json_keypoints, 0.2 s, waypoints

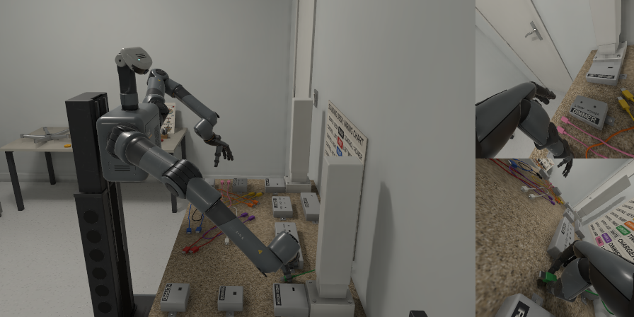R 634 -347 24, 21 6 -97, 7 99 8, 3, tips 15 32 123, 24 58 125, 6 44 65, -13 41 58. L 370 411 147, 10 -6 -99, -56 -83 -1, 96, tips 17 13 122, 29 -106 123, 6 -107 125, -18 -107 121. Base. Camera 496 -1399 808, -3 94 -34, 100 3 0
{"right": {"points": [608.4, -354.0, 141.4, 633.3, -357.8, 23.6, 634.9, -335.2, 25.4], "thumb": [15.4, 31.5, 123.0], "index": [24.4, 57.6, 124.6], "middle": [5.6, 43.9, 64.9], "ring": [-13.4, 41.3, 57.6]}, "left": {"points": [358.8, 418.3, 266.5, 337.9, 363.2, 147.0, 402.6, 459.5, 147.5], "thumb": [16.8, 12.6, 122.0], "index": [29.1, -106.0, 123.5], "middle": [5.6, -106.9, 124.6], "ring": [-18.0, -107.0, 121.0]}, "base": [0.0, 0.0, 0.000]}

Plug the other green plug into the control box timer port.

{"right": {"points": [589.5, -353.4, 148.3, 614.4, -356.2, 30.5, 616.0, -336.0, 32.1], "thumb": [18.1, 37.8, 121.9], "index": [23.4, 51.3, 122.5], "middle": [5.6, 44.9, 63.9], "ring": [-13.4, 42.3, 56.6]}, "left": {"points": [358.5, 418.3, 266.6, 337.7, 363.2, 147.0, 402.3, 459.5, 147.6]}, "base": [0.0, 0.0, -0.001]}
